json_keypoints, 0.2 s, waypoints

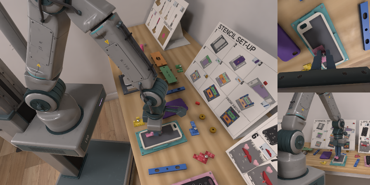R 458 -21 51, -1 -1 -100, -1 -100 1, 11. Camera 504 -362 644, -18 66 -73, 98 14 -11
{"arm": {"points": [459.3, -20.7, 171.0, 458.4, -5.8, 50.9, 458.2, -36.8, 51.0]}}

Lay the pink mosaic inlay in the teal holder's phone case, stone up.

{"arm": {"points": [459.7, -20.3, 166.1, 458.9, -10.6, 46.0, 458.8, -31.5, 46.1]}}
